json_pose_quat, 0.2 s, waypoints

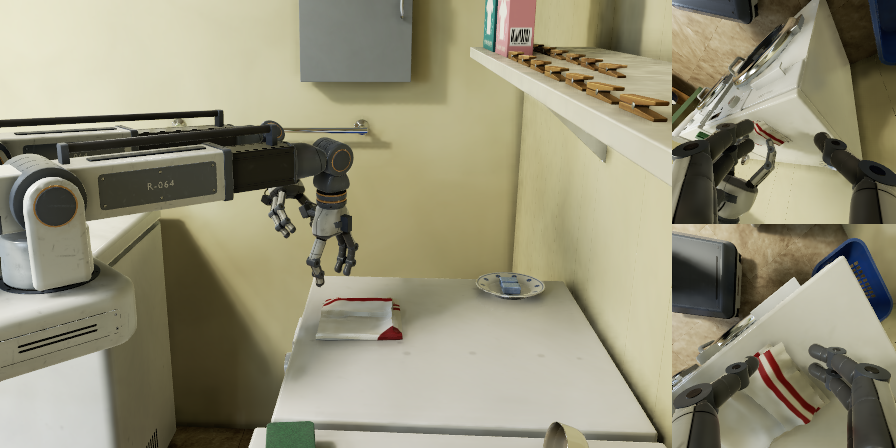R 594 -200 62, 6 7 -100, 98 18 7, 54, tips 0 -36 145, 12 35 147, -12 34 147. L 660 -19 101, -12 -66 -74, 98 5 -20, 65, tips 0 42 146, 12 -40 147, -12 -40 147. Camera -296 -1256 575, 62 73 -28, 76 -65 -1
{"right": {"position": [0.594, -0.200, 0.062], "rotation": [0.001, -0.638, -0.769, -0.046], "gripper": 0.054, "thumb": [0.000, -0.036, 0.145], "index": [0.012, 0.035, 0.147], "middle": [-0.012, 0.034, 0.147]}, "left": {"position": [0.660, -0.019, 0.101], "rotation": [0.187, 0.615, 0.701, -0.309], "gripper": 0.065, "thumb": [0.000, 0.042, 0.146], "index": [0.012, -0.040, 0.147], "middle": [-0.012, -0.040, 0.147]}}

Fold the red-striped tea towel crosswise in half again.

{"right": {"position": [0.594, -0.199, 0.063], "rotation": [0.000, -0.643, -0.765, -0.048], "gripper": 0.060, "thumb": [0.000, -0.039, 0.145], "index": [0.012, 0.039, 0.146], "middle": [-0.012, 0.038, 0.147]}, "left": {"position": [0.661, -0.019, 0.101], "rotation": [0.186, 0.617, 0.701, -0.307], "thumb": [0.000, 0.041, 0.146], "middle": [-0.012, -0.040, 0.146]}}
